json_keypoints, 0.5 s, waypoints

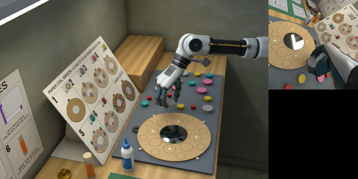R 444 -407 68, 0 0 -100, 80 61 0, 34, tips 15 21 124, 23 70 126, 6 70 125, -10 42 56, -22 42 51. Base. Camera 465 486 684, 10 -84 -53, -99 -8 -7
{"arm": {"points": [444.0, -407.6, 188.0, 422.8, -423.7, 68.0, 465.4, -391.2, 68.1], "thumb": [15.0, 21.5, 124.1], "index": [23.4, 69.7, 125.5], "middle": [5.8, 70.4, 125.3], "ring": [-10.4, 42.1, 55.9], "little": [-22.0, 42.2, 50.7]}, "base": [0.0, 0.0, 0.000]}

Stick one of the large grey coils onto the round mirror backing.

{"arm": {"points": [495.5, -321.5, 181.5, 482.5, -335.8, 61.5, 508.2, -306.4, 61.5], "thumb": [16.1, 32.3, 121.7], "index": [22.6, 63.2, 123.7], "middle": [5.8, 65.3, 123.9], "ring": [-10.6, 42.3, 55.8], "little": [-21.5, 41.8, 50.9]}, "base": [0.0, 0.1, 0.000]}
